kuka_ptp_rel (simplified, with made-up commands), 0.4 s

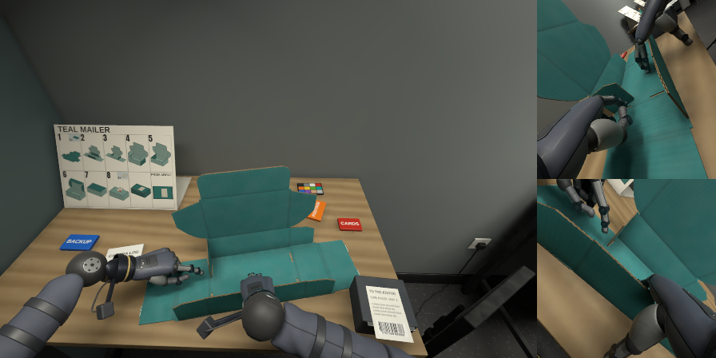R joints 25 12 -68 109 -2 -89 53, 397 45 879, -1 -7 -100, 96 27 -3, 96, tips 15 -13 123, 21 106 124, 4 106 125, -13 107 122, -28 104 102. L joints 2 45 -13 96 88 -57 -62, 462 257 880, 13 -23 -97, -47 85 -26, 0, tips 32 -78 94, 29 -110 121, 5 -40 64, -10 -38 59, -22 -37 54. Torso joints 801. Base. Camera 132 1 1523, 77 2 -64, 3 -100 0

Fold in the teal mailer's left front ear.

L: PTP_REL {A1 -12.87, A2 5.36, A3 8.81, A4 4.17, A5 7.58, A6 0.08, A7 -6.77}
